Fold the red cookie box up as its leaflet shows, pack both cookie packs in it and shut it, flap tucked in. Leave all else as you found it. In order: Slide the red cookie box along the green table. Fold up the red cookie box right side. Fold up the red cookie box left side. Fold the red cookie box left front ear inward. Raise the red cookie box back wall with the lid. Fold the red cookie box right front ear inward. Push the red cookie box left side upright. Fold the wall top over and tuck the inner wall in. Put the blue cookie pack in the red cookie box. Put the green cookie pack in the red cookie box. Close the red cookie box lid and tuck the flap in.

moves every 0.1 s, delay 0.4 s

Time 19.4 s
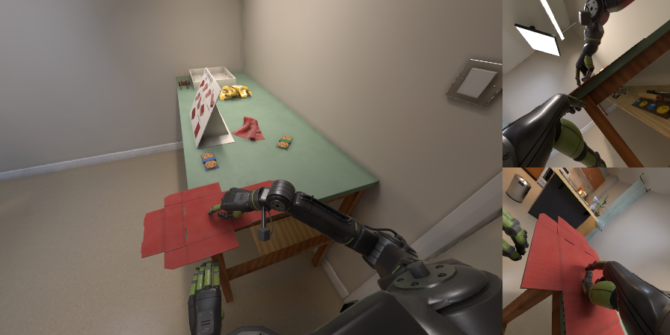C541 R480632337475594523406471516000t533578595i529610621m505541564r490537559l478537554e582615298 L474650290489574566513567427096t515512623i521394624m504394625r487393622l472396602e411629209

L498493507
L499490503
L499488502
L499485502
L499484502m500498499
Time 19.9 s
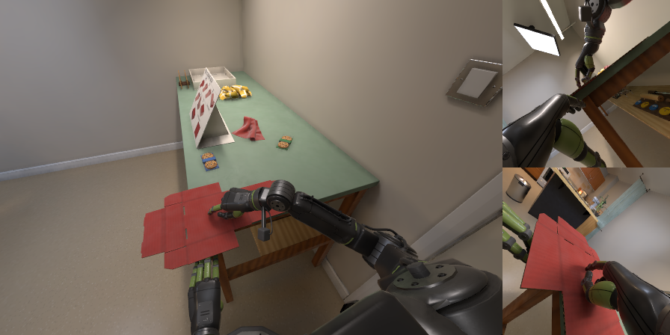C541 R480632337475594523406471516000t533578595i529610621m505541564r490537559l478537554e582615297 L473649295489574566513567427096t515512623i521394624m504394625r487393622l472396602e411628212

Ri502496502 L499484502m500497499
L499484502m501496499e498499507
L498484503m501495499
L498485505
L498486505m500495499
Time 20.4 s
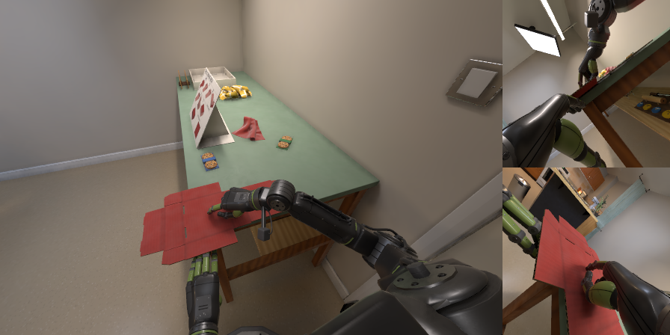C541 R480632337475594523406471516000t533578595i529611621m505541564r490537559l478537554e582615298 L473644296489574566513567427096t515512623i521394624m504396626r487393622l472396602e411628213

L498487505m500494498
Ri502493503 L498489505
L498492505
Ri503492503 L497494506m501492498
L497496507m501491498
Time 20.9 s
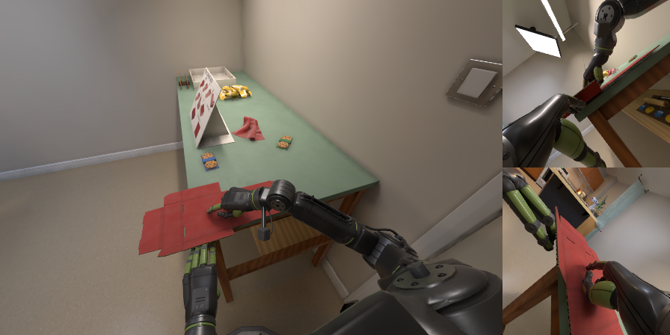C541 R480631337474594523406470516000t533578595i529613620m505541564r490537559l478537554e582615297 L472635298489575566513567427096t515512623i521394624m504396626r487393622l472396602e411628216

Ri503491503 L497497507
L497498505m500492498
L498498504
Ri503490503 Lm500492498r500497499
Ri503489503 Lr500496499
